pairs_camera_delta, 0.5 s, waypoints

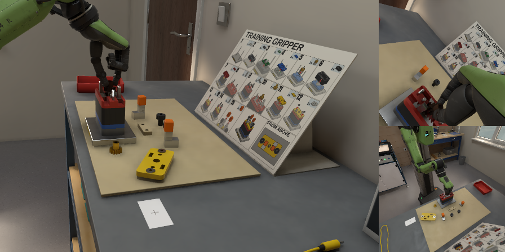R -185 -108 785, -2 96 27, 78 -15 61, 2, tips 15 34 124, 16 58 126, 7 43 69, -10 41 61. Base. Camera 340, 9 -93 -36

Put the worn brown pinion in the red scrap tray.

position x=+5 y=-48 z=-18 rotation rx=-0.1 ry=+0.5 rz=+0.1 grip=-2 thumb thumb_x=+1 thumb_y=+5 thumb_z=-2 index index_x=+1 index_y=-5 index_z=-2 middle middle_x=+0 middle_y=+0 middle_z=+0 ring ring_x=+0 ring_y=-1 ring_z=+1 | base forward=+0 left=+0 turn_left=+0.0
